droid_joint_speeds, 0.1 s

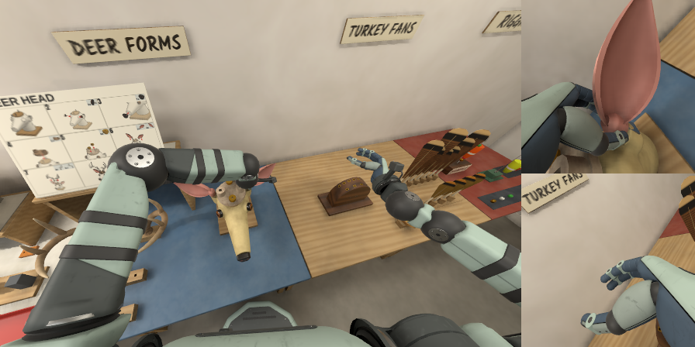R joints 147 98 25 131 2 40 -6, 528 -334 371, 81 57 -13, 56 -82 -10, 46, tips 13 10 105, 20 69 106, 5 68 106, -8 34 56. L joints 106 3 60 86 63 21 8, 572 19 190, 6 -5 -100, -97 -23 -4, 19, tips 12 -22 104, 19 -54 105, 6 -55 105, -8 -36 47. Torso joints 838. Base. Head -3 48. Camera 132 -6 750, 66 -4 -75, -5 -100 0

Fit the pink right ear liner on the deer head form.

[0.00, 0.00, 0.00, 0.00, 0.00, 0.00, 0.01, 0.42, 0.000, 0.000, 0.000, 0.000, 0.000, 0.000, 0.000, 0.000, 0.000, 0.000, 0.000, 0.000, 0.01, 0.00, 0.01, 0.02, 0.01, 0.00, 0.01, 0.95, -0.020, 0.106, 0.035, 0.014, -0.056, 0.020, 0.003, -0.048, 0.021, 0.000, 0.000, 0.000, -0.001, 0.000, 0.000, 0.00, 0.00, 0.00]
